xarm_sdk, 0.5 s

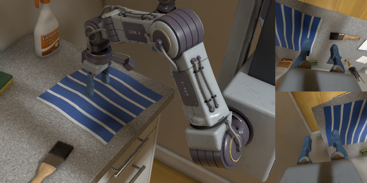R 393 -194 1099, 0 0 -100, 4 100 0, 55. L 415 129 1123, 0 0 -100, 4 100 0, 54. Base. Camera -118 914 1905, 35 -68 -64, -85 -52 9
right.set_servo_cartesian([393.4, -194.2, 1099.3, -179.9, 0.0, 177.7])
right.set_gripper_position(649)
left.set_servo_cartesian([415.2, 128.6, 1122.6, 179.9, 0.0, 177.6])
left.set_gripper_position(639)
base.move(0.0, 0.0, 0.0)

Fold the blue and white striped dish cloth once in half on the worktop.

right.set_servo_cartesian([366.6, -143.6, 1001.8, -180.2, 0.1, 174.3])
right.set_gripper_position(484)
left.set_servo_cartesian([390.2, 98.4, 1008.6, 179.8, -0.1, 174.2])
left.set_gripper_position(478)
base.move(0.1, 0.0, 0.0)
